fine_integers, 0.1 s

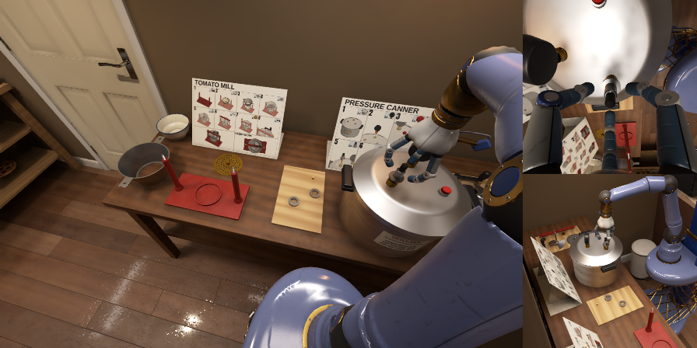R 456 -115 311, 4 3 -100, -77 63 -1, 53, tips 0 -35 147, 30 17 146, -30 17 147. Base. Camera 14 168 734, 62 14 -78, 22 -98 0
45592,-11528,31147,-13276,27946,173,5338,0,-3483,14684,2999,1742,14642,-2998,1718,14675,0,0,0

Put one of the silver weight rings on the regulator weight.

45586,-11476,31425,-13276,27946,173,5335,0,-3516,14684,3006,1733,14640,-3015,1714,14669,3,-7,-4
